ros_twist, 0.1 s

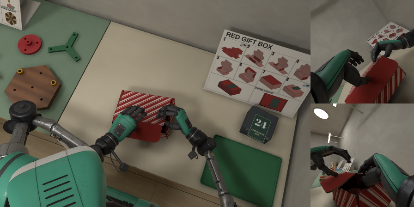R 495 -114 143, -4 95 -31, 61 26 75, 3, tips 7 32 124, 20 47 122, 4 53 123, -13 59 121, -28 61 110. L 443 -52 165, 65 -22 -72, -68 25 -69, 52, tips 16 -14 124, 21 -81 125, 4 -82 125, -13 -82 122, -28 -84 109. Base. Camera 91 -219 1226, 38 12 -92, 34 -94 2

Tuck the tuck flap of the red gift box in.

right_twist: {linear: {x: 0.000, y: 0.000, z: 0.000}, angular: {x: 0.00, y: 0.00, z: 0.00}}
right_gripper: {position: 0.000}
right_thumb: {thumb_x: 0.011, thumb_y: 0.006, thumb_z: -0.010}
right_index: {index_x: 0.001, index_y: -0.025, index_z: -0.009}
right_middle: {middle_x: 0.000, middle_y: 0.000, middle_z: 0.000}
right_ring: {ring_x: 0.000, ring_y: 0.000, ring_z: 0.000}
right_little: {little_x: 0.000, little_y: 0.000, little_z: 0.000}
left_twist: {linear: {x: 0.006, y: 0.001, z: -0.006}, angular: {x: -0.04, y: -0.07, z: -0.01}}
left_gripper: {position: 0.059}
left_thumb: {thumb_x: 0.000, thumb_y: 0.000, thumb_z: 0.000}
left_index: {index_x: 0.000, index_y: 0.000, index_z: 0.000}
left_middle: {middle_x: 0.000, middle_y: 0.000, middle_z: 0.000}
left_ring: {ring_x: 0.000, ring_y: 0.000, ring_z: 0.000}
left_little: {little_x: 0.000, little_y: 0.000, little_z: 0.000}
cmd_vel: {linear: {x: 0.000, y: 0.000}, angular: {z: 0.00}}
